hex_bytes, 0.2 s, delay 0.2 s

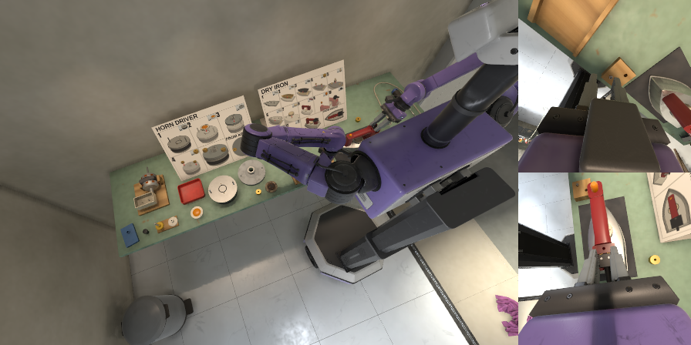R 449 990 681, -57 79 -22, -36 0 93, 23. L 217 1037 525, 0 100 0, 60 0 80, 29. Base. Camera 1108, -8 90 43, 100 9 0

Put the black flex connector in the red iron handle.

8008008008008008009EC800800800800800800B1E800800800
